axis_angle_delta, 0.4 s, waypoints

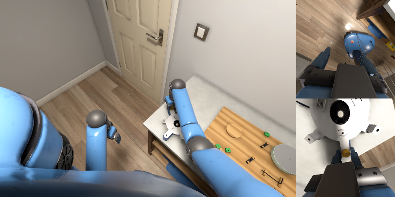R 570 19 57, 0 0 -100, -61 80 0, 32. L 264 287 110, 0 0 -100, 0 -100 0, 94. Base. Camera 98 22 836, 53 17 -83, 31 -95 0

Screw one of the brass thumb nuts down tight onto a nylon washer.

right rotation: 0.00 0.00 1.00 17.8
left position: 0.1 0.0 0.1
base: 0.0 0.0 0.0
